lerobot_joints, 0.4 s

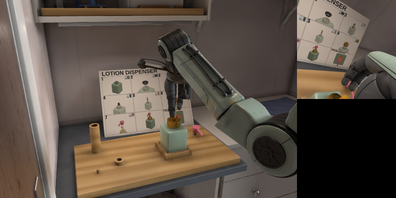R joints 5 28 95 -29 -97 43, 691 -144 195, 0 0 -100, 52 -85 0, 54, tips 18 20 148, 31 93 150, 8 92 150, -13 50 73. Torso joints 780. Base. Camera 180 410 497, 72 -61 -34, -65 -76 -1
{"j1.pos": 5.3, "j2.pos": 27.9, "j3.pos": 94.6, "j4.pos": -29.3, "j5.pos": -97.1, "j6.pos": 43.1, "grip.pos": 47, "thumb_x.pos": 17.9, "thumb_y.pos": 20.0, "thumb_z.pos": 148.5, "index_x.pos": 31.0, "index_y.pos": 92.9, "index_z.pos": 150.2, "middle_x.pos": 8.3, "middle_y.pos": 92.4, "middle_z.pos": 150.3, "ring_x.pos": -13.4, "ring_y.pos": 50.0, "ring_z.pos": 73.4, "t1.pos": 780.0, "forward.pos": 0.0, "left.pos": 0.0, "turn_left.pos": 0.0}

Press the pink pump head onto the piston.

{"j1.pos": 15.8, "j2.pos": 25.0, "j3.pos": 100.3, "j4.pos": -7.5, "j5.pos": -86.5, "j6.pos": 9.7, "grip.pos": 38, "thumb_x.pos": 19.5, "thumb_y.pos": 25.2, "thumb_z.pos": 149.4, "index_x.pos": 30.7, "index_y.pos": 89.3, "index_z.pos": 150.2, "middle_x.pos": 8.3, "middle_y.pos": 88.9, "middle_z.pos": 149.3, "ring_x.pos": -13.4, "ring_y.pos": 48.0, "ring_z.pos": 79.4, "t1.pos": 780.0, "forward.pos": -0.2, "left.pos": 0.0, "turn_left.pos": 0.0}
